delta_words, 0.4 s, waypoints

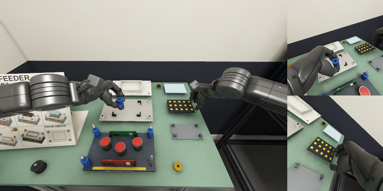R 241 399 388, -4 100 0, 1 0 100, 32, tips 15 23 125, 24 70 126, 6 70 125, -10 41 66, -21 39 60. L -91 320 320, 48 87 9, -8 14 -99, 15, tips 16 -32 124, 24 -61 125, 6 -62 125, -10 -42 56, -22 -42 51. Base. Head 1 35. Camera 490, 0 66 75, 100 0 0

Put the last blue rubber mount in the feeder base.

R right 0 open 1t500500500i500500500m500500500r500500500l500500500 L right 60 up 13 near 87 cw 30 close 15t502486496i499507498m499507497r500500500l501501500 B500500500
